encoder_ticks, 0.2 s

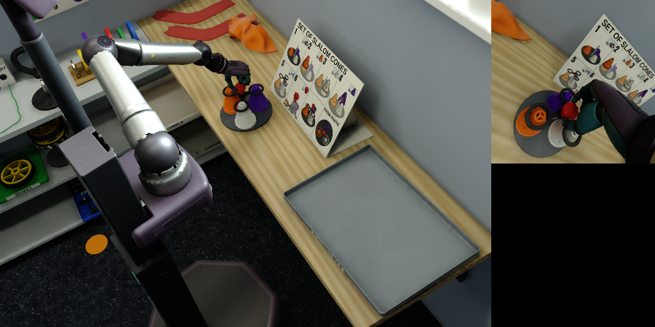R joints -82 67 -58 97 50 23 25, 516 305 141, 0 -1 -100, 98 -21 0, 24, tips 15 20 125, 14 73 126, 6 45 69, -10 41 63, -22 41 56. Torso joints 783. Base. Camera -191 -992 1434, 29 58 -76, 79 -60 -16
1112,2815,1384,3146,2614,2308,2334,24,15,20,125,14,73,126,6,45,69,-10,41,63,-22,41,56,783,0,0,2048

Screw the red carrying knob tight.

1112,2815,1383,3145,2613,2310,2335,27,9,18,124,20,75,125,6,45,68,-10,41,63,-22,41,56,783,0,0,2048
